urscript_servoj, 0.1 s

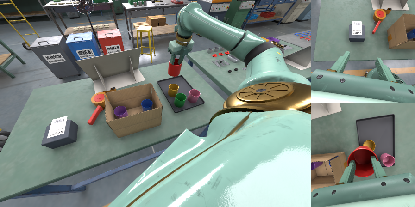R joints 55 80 -35 104 121 -119 75, 441 -487 1044, 17 -5 -98, -27 -96 0, 42. L joints 55 75 -32 134 109 -90 46, 432 266 1085, 47 -33 -82, -57 -82 0, 70. Torso joints 329. Base. Head -42 52. Camera 125 -51 1358, 46 -41 -79, -67 -74 0
servoj([0.9671, 1.3954, -0.6129, 1.8156, 2.1088, -2.0780, 1.3145]) # right
rq_move(158) # right
servoj([0.9575, 1.3080, -0.5627, 2.3411, 1.9063, -1.5751, 0.8027]) # left
rq_move(93) # left
set_torso([0.329])
set_base([0.000, 0.000, 0.0000])
set_head([-0.7363, 0.9058])

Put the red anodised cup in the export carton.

servoj([1.1019, 1.2780, -0.6909, 1.8909, 2.1761, -2.2453, 1.5980]) # right
rq_move(129) # right
servoj([0.9566, 1.3094, -0.5617, 2.3413, 1.9065, -1.5727, 0.8010]) # left
set_base([0.000, 0.000, -0.0004])
set_head([-0.7338, 0.9058])
